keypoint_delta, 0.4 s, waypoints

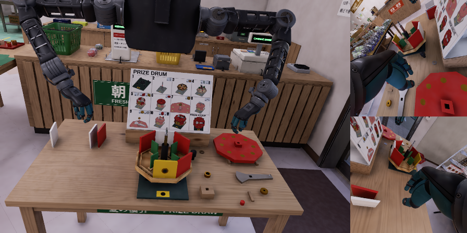R -335 515 878, 0 100 0, 92 0 -38, 22, tips 15 28 124, 23 65 126, 6 65 125, -10 40 66. L 351 544 946, 0 100 0, 85 0 52, 16, tips 15 -31 124, 24 -62 125, 6 -62 125, -10 -40 66. Base. Camera 1516, 5 47 88, 99 -10 0

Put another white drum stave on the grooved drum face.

R367523565493500478508500520t500500500i500500500m500500500r500500499 L500500500t500500500m500500500r500500500 B500500500
